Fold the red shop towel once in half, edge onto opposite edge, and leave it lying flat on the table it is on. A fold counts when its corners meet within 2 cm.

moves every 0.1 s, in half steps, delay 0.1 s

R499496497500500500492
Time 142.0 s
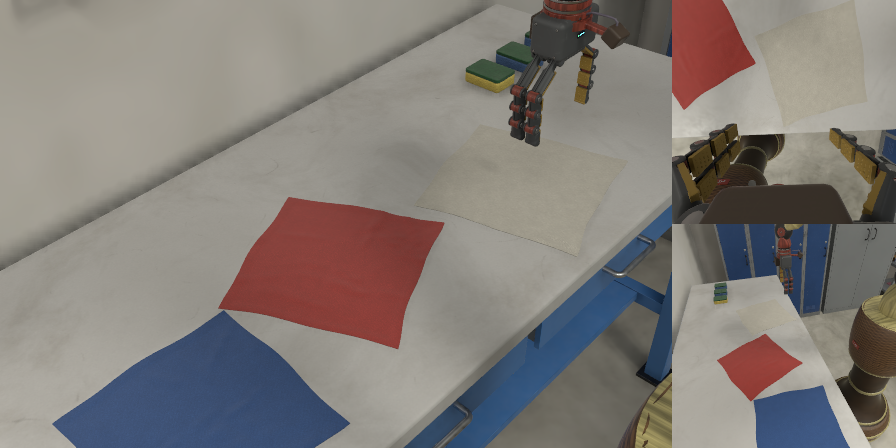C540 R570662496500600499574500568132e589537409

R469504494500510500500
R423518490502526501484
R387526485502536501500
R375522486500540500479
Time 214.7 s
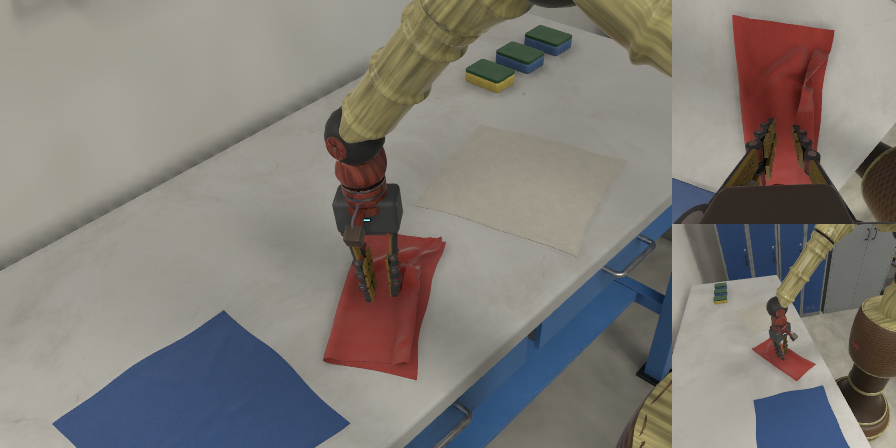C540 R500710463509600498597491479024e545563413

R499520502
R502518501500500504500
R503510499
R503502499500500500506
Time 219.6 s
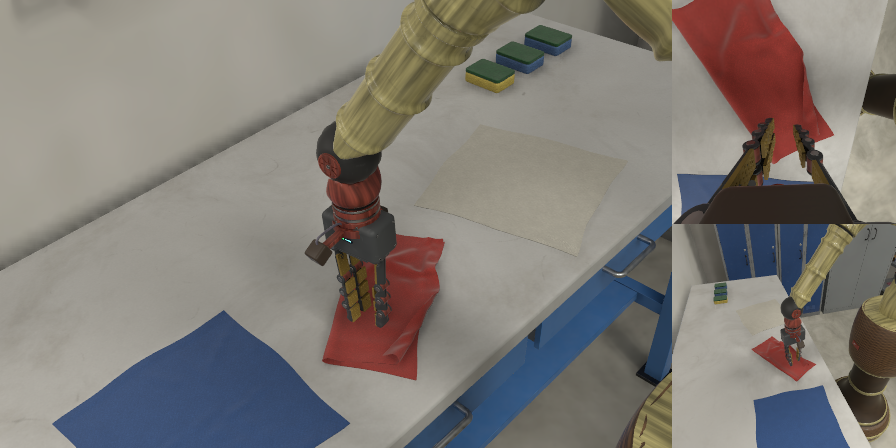C540 R495705445504600497576495435030e545556403

hold
R503498499500500500494
R503510495500502500500
R504522489498506499493
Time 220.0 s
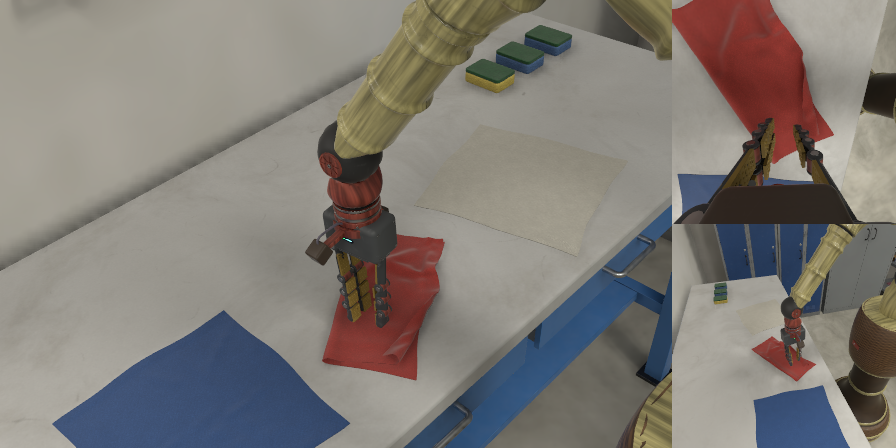C540 R495705445504600497576495435030e545556403

R504530489
R504530493500504500500
R506526497
R505520498502500501500
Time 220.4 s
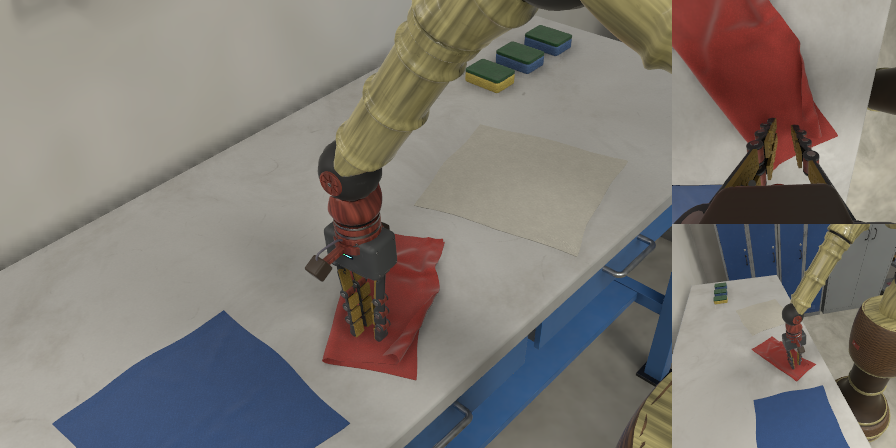C540 R496713443505600496574494433023e542560404

R504510500
R503502499501500503507
R506500497
R510500494500500500515
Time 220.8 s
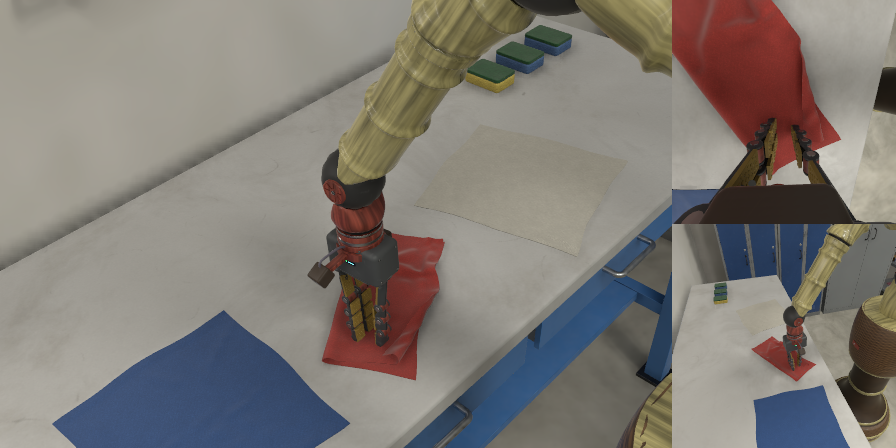C540 R496714443503600497574496433023e542561405

R511500492500500500500
R511500492502500501522
R511500492
R511500492500500500517
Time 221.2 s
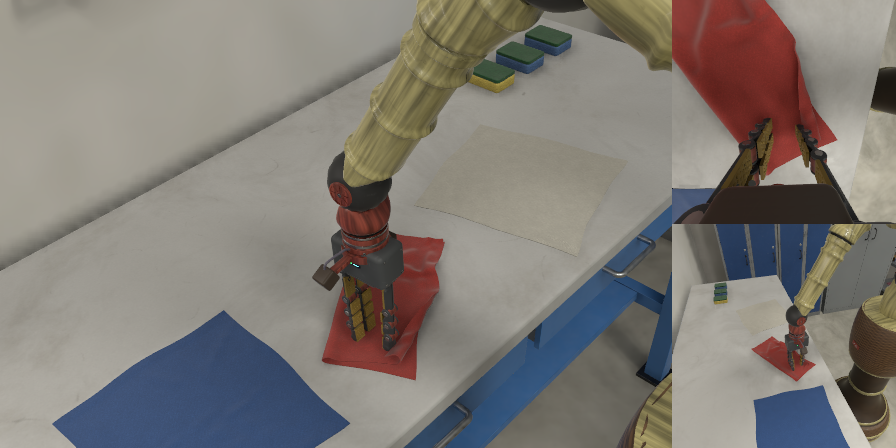C540 R497714442503600498574497433042e543560404

R511500492
R511500492500500500509
R511500492
R511500492500500500512
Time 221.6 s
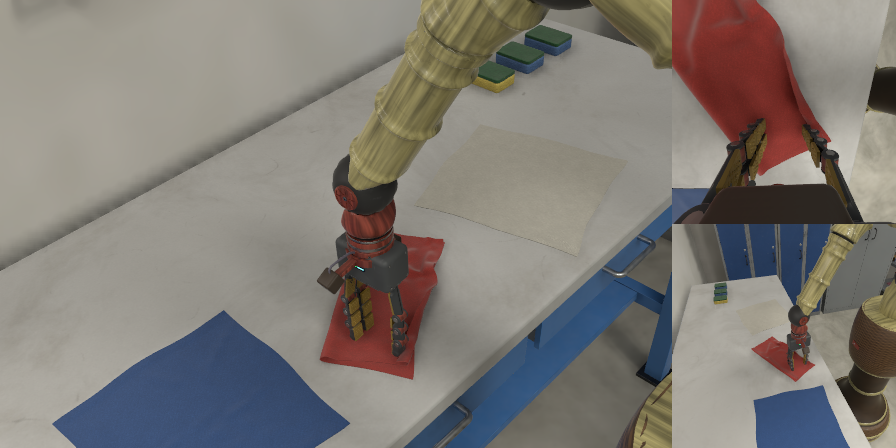C540 R499714441502600499574497433061e544559403

R511500492
R511500492498500499513
R511500492
R511502492500500500513
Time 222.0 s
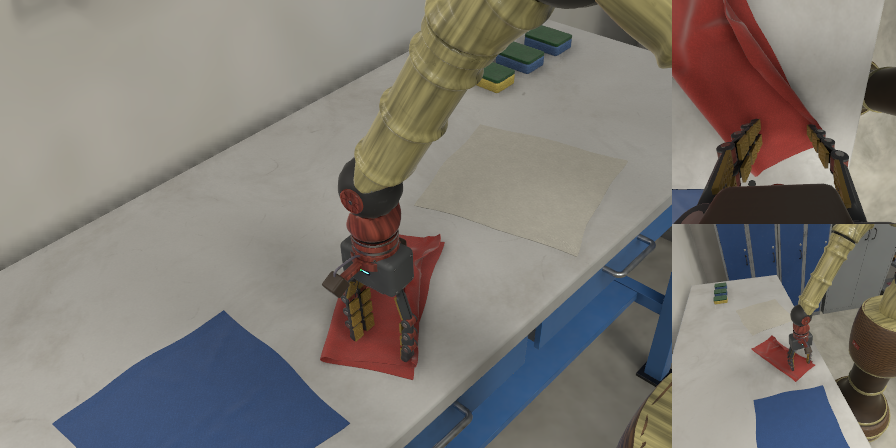C540 R500714439502600498574497433077e544558402

R510502494
R511502492500500500512
R511502492
R510502494
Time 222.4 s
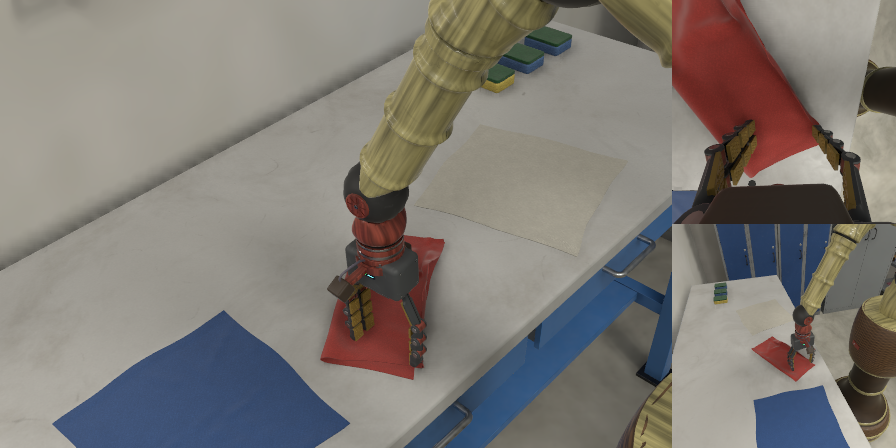C540 R502715438502600499574498433093e545558402

R508500498
hold
hold
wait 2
R503488499
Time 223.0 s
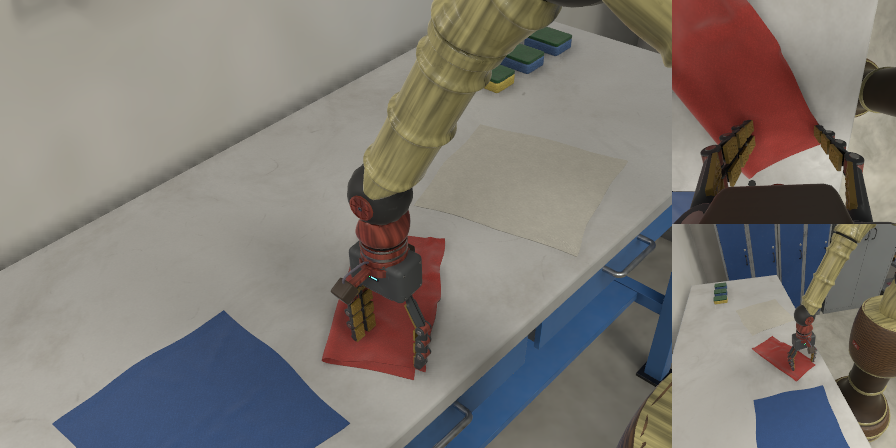C540 R502715437502600499574498433095e545558402

R503478499498500499494
R504470500500496500500
R510470499502490501483
R517474498503484504500
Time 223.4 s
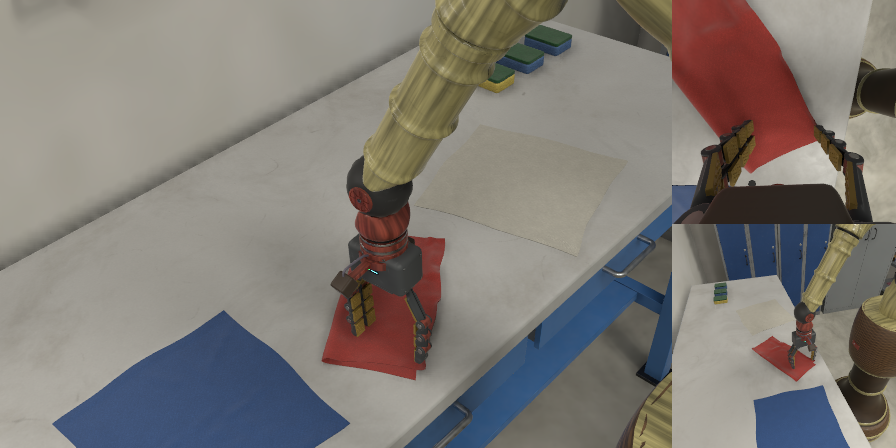C540 R503711437502600499575498434094e547556400

R523480496503478506472
R525484496503474506500
R524486493503474506471
R523490492503472506500
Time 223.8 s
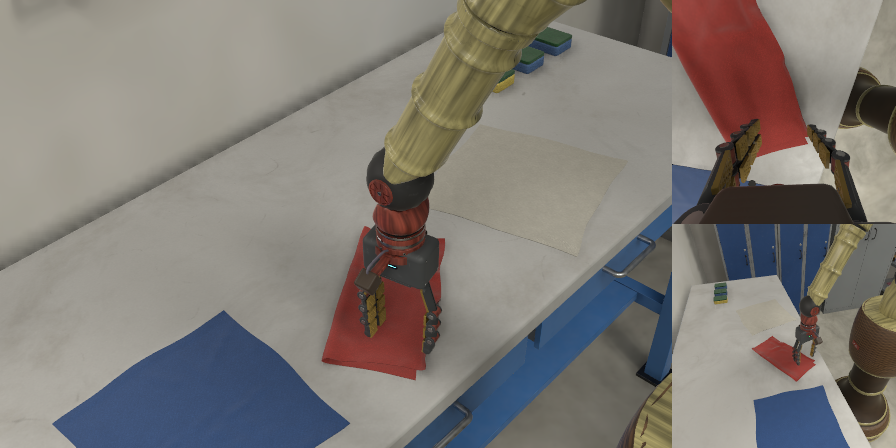C540 R507708436498600501585503448071e552552398

R521494487503472506477
R522496485505472507500
R523498483504470509484
R526500482502470508500e513494501
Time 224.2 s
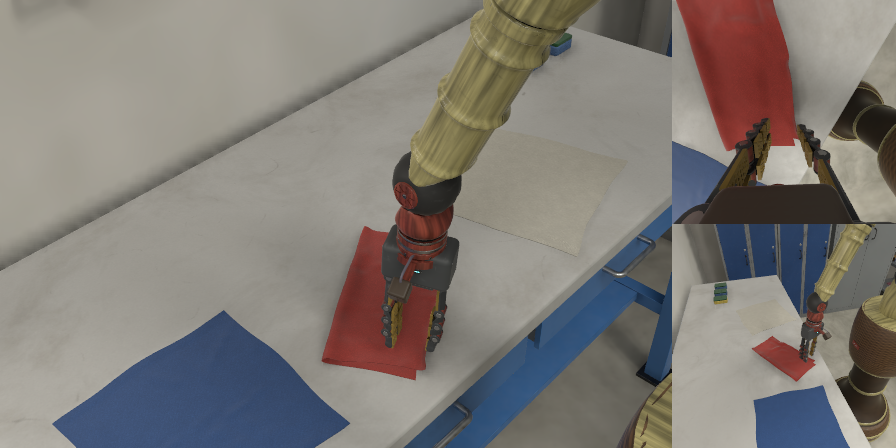C540 R511707433492600503594509466042e556549395

R526504482502472508500e512498502
R517502489502482505500e508502502
R509500496501492503500e501506503
Re496504503
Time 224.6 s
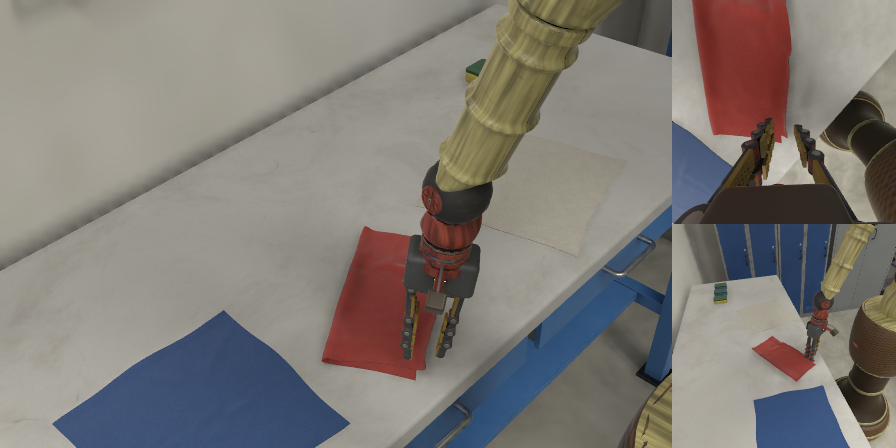C540 R515708431486599503597514483032e560547394

hold
R501500498499500497497
R497508496497496489500
R495520497495494479500
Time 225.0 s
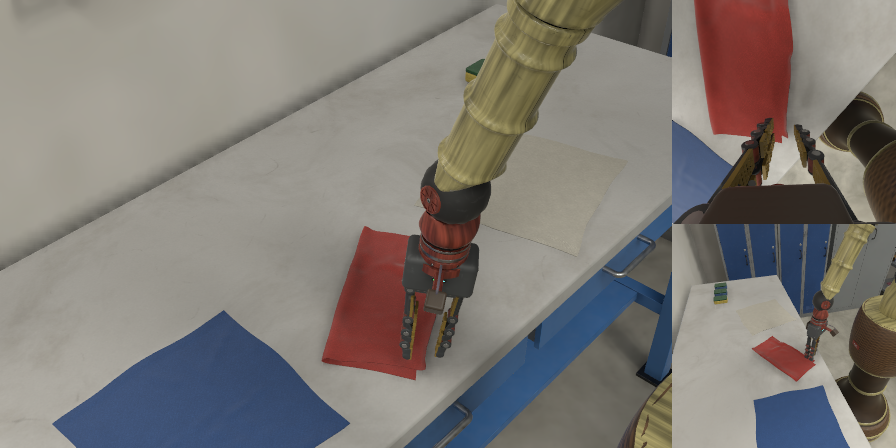C540 R514709430488599503598512483032e560548394

R496528500496494482500
R498526499499498490492
R501512498
R501500498502500501492
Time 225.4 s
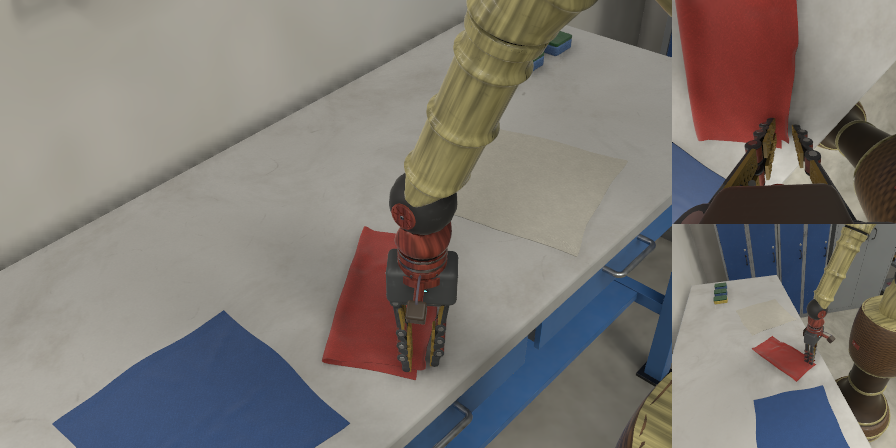C540 R513714430499600500599501486024e552552398

R498502499
R496502500500500500491
R495500502
R495502502500500500494
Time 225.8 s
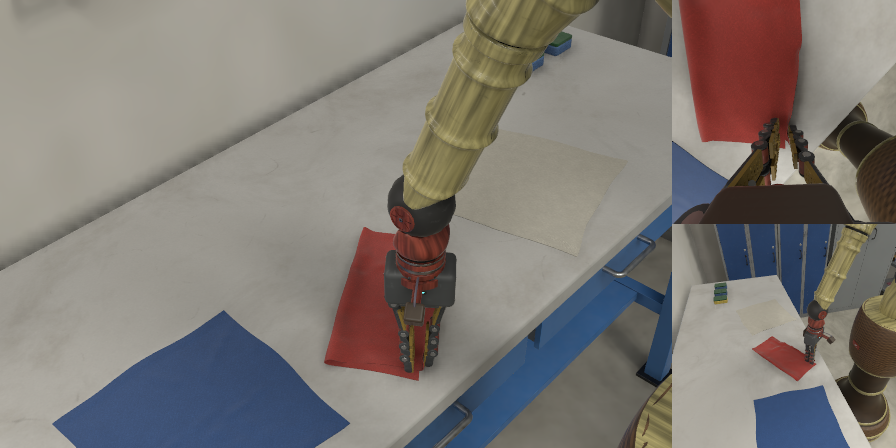C540 R512714430498600500599502486012e551553398

R496502500
R496500500
hold
hold
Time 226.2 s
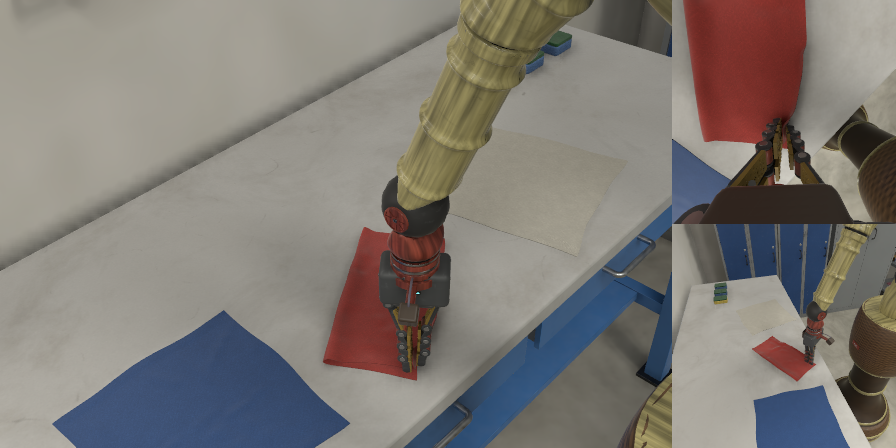C540 R510714431498600501599502486006e550553398

hold
R503500499500500500495
hold
hold
hold
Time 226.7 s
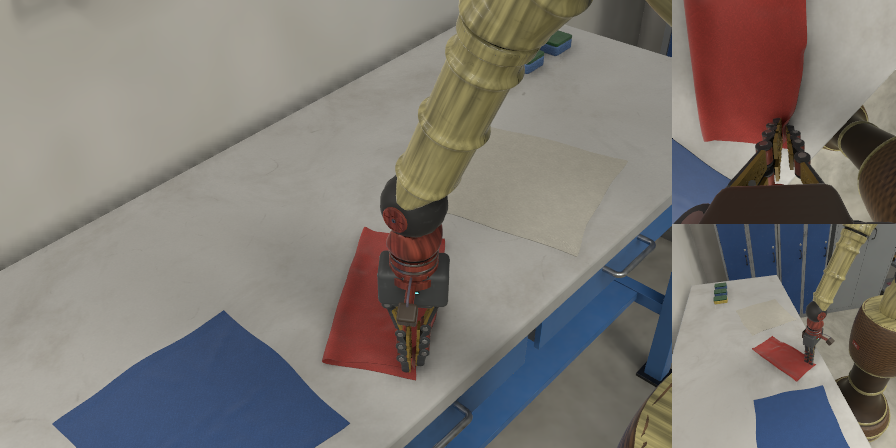C540 R510714431499600501599502486006e550553398

hold
hold
hold
hold
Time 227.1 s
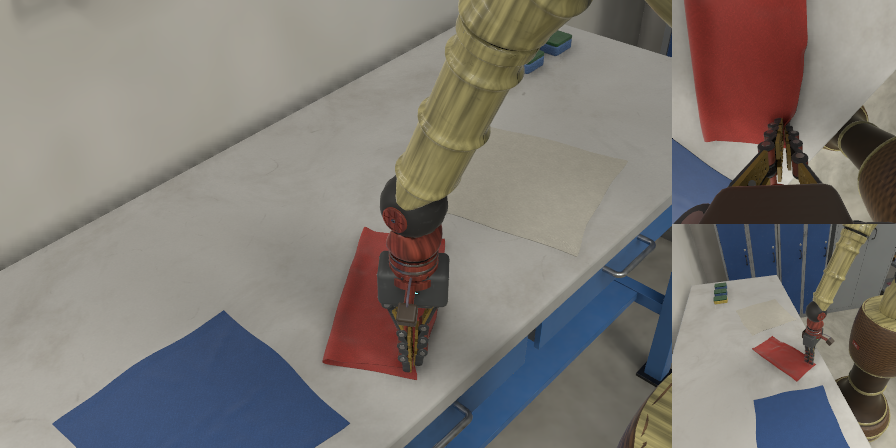C540 R510714431499600501599502486002e550553398

R504500500
hold
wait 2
R503494499
R503488499
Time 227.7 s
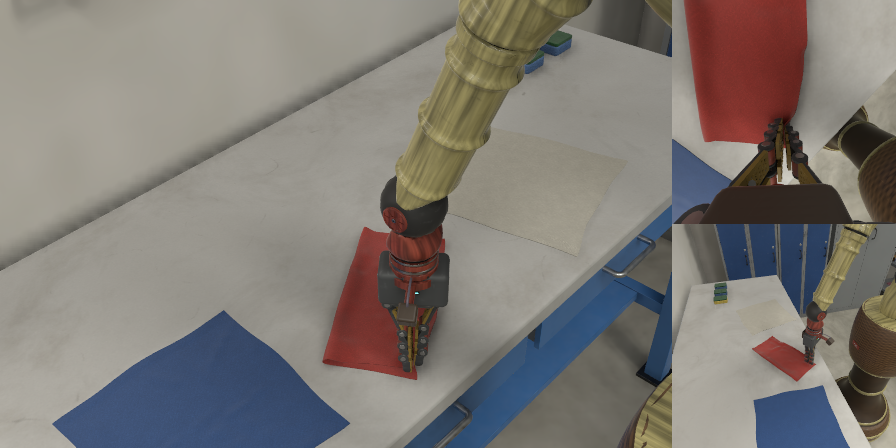C540 R510715431498600501599502486002e550553398

R503484499
R501482498
R501480498
R499480497
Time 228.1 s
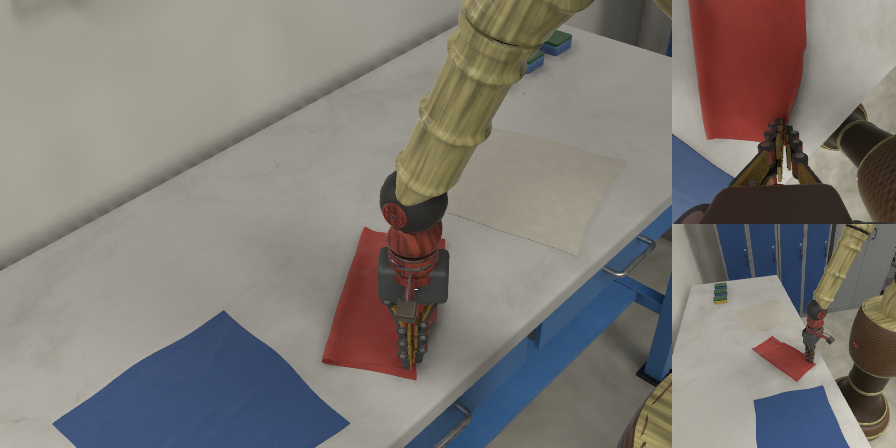C540 R510712430499600501599502486001e551552397

R498480499499502502500
R496480498500504500500
hold
hold
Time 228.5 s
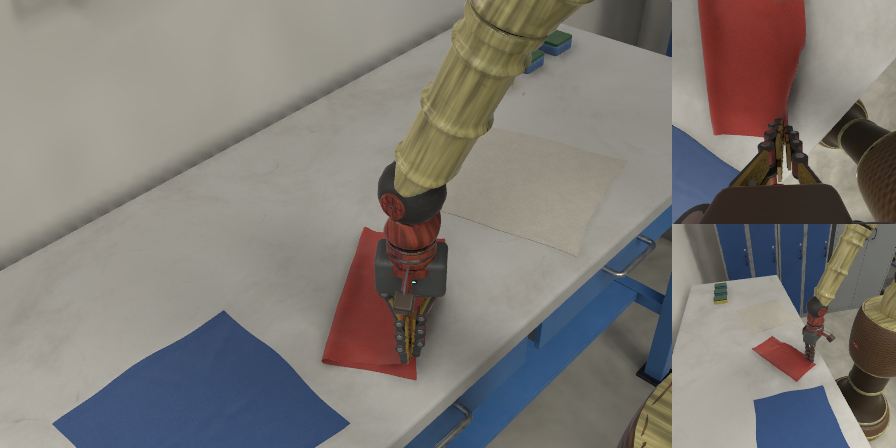C540 R509709430498600501599502484001e552550395

hold
hold
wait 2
R498488495499504502500
R495484488499508502500
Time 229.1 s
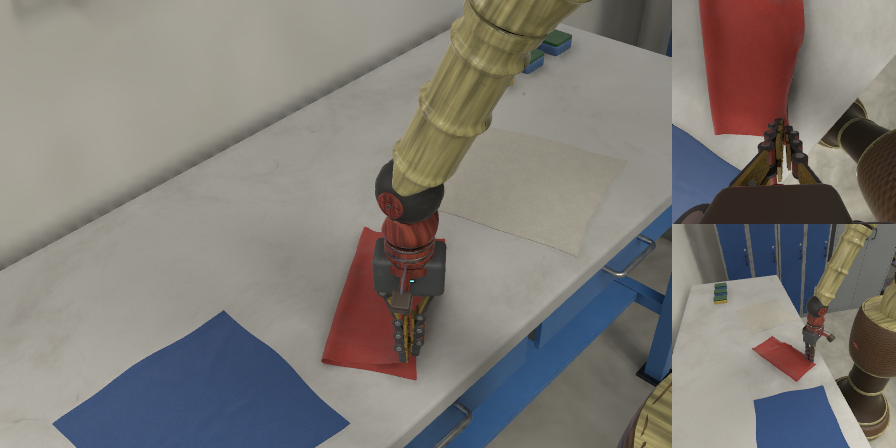C540 R509708430499600501599501484001e552549395

R494488485500510500500
R497498485500512500500
R501508487501510503500
R503514490500508504500
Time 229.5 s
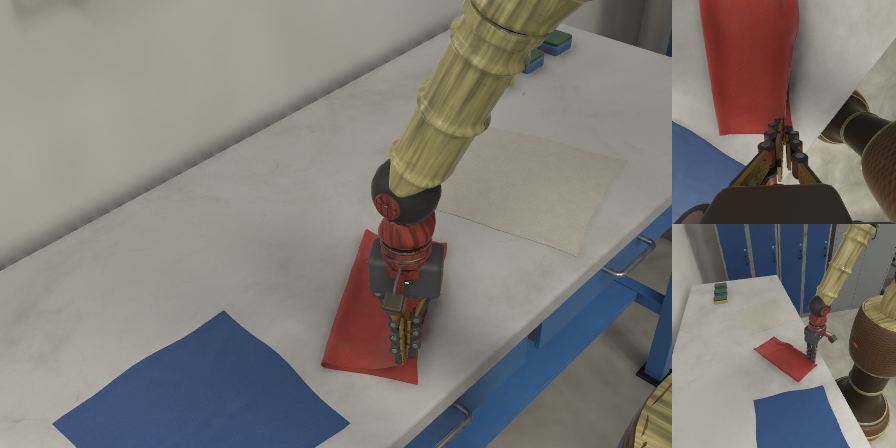C540 R507707427498600501597502477001e552548393

R506518494500504504500
R508518498
R510516499501500503500
R506514501
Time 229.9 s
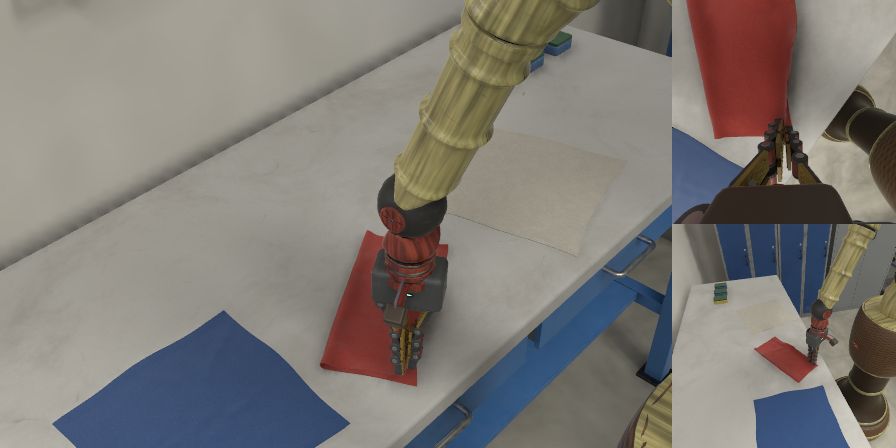C540 R508711426496600501597504474001e551551394

R504508500
hold
hold
hold
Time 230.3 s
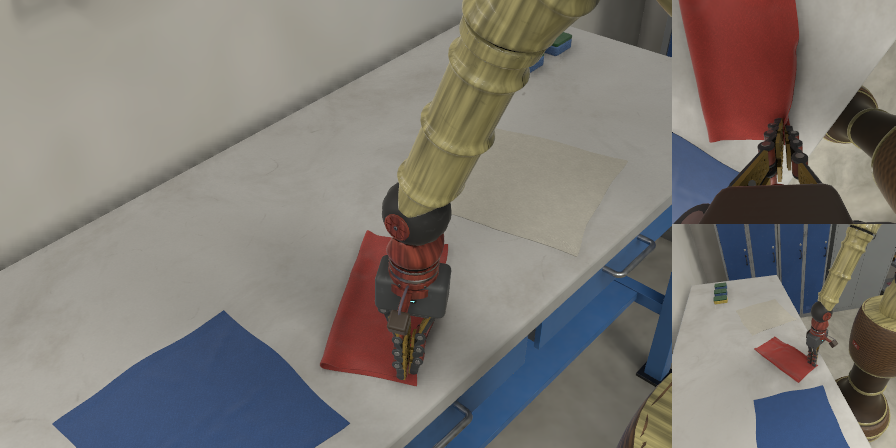C540 R508713426495600501597505474001e550551395

R504496500500500500514
hold
hold
R503498499
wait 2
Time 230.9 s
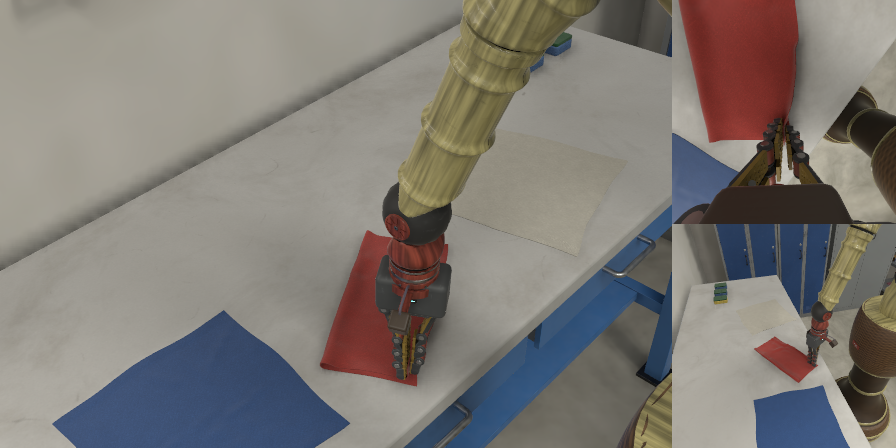C540 R508713426495600501597505474006e550551395

hold
hold
R505496498500502500500
R507492495
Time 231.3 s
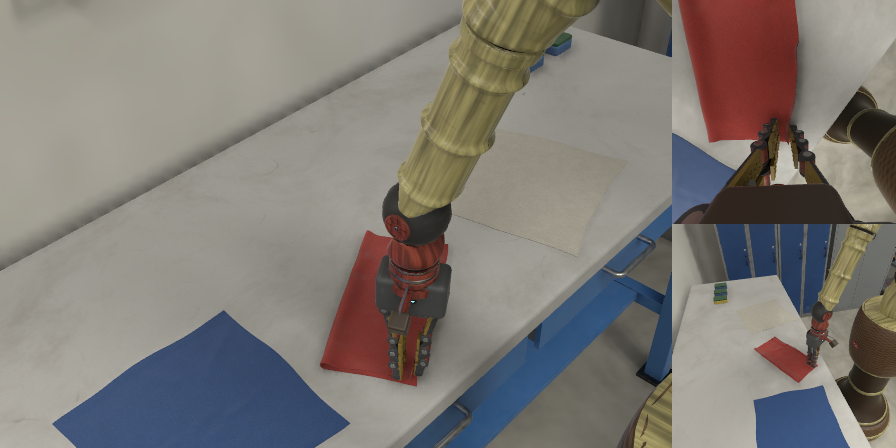C540 R509713426496600501596505474016e550551395

R514492492499504497500
R522494489498504495500
R526498489498506495500
R528498490498508495500
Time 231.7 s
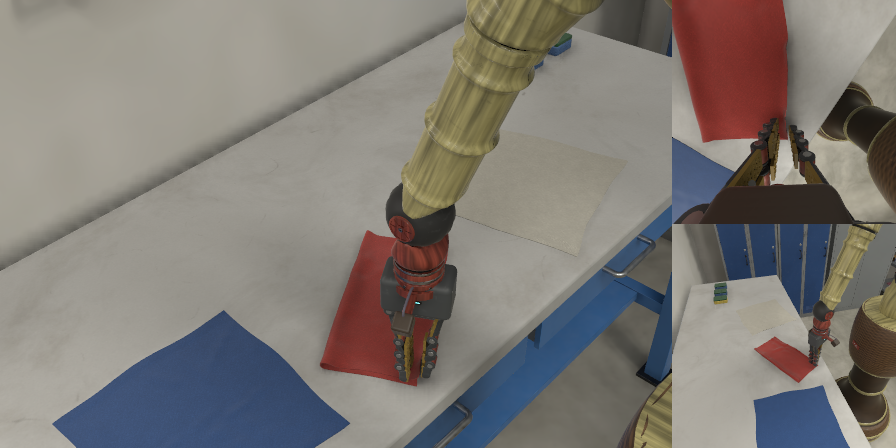C540 R511713424498600501596502471016e551551394

R528494490499508497500
R526488489498508499500
R519476490500506500504
R510462494
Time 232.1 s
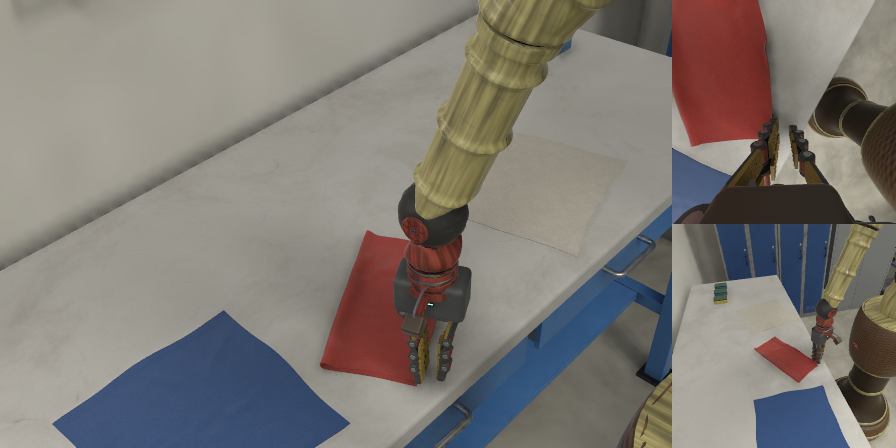C540 R516712422500600500594500466016e553549393

R500448504500500500514
R492440518
R484438532498498499527
R479444543
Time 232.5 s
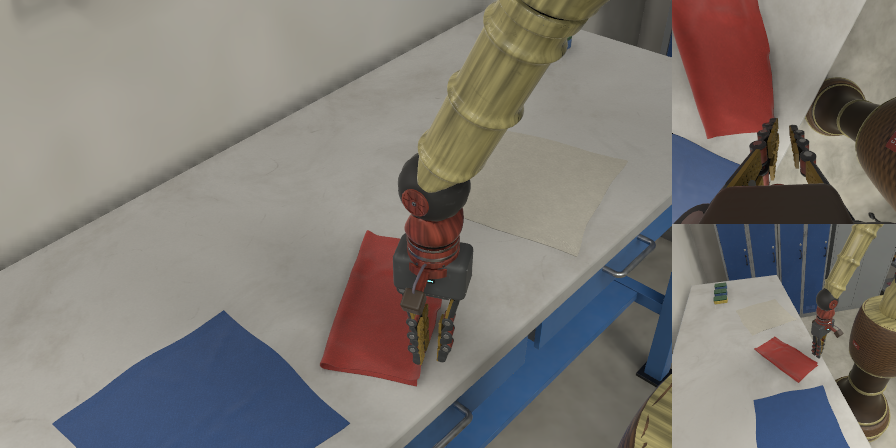C540 R516701424500600500594501466020e559543389

R471450553500496500532
R471454557
R471452561500496500528
R469446565500496500500
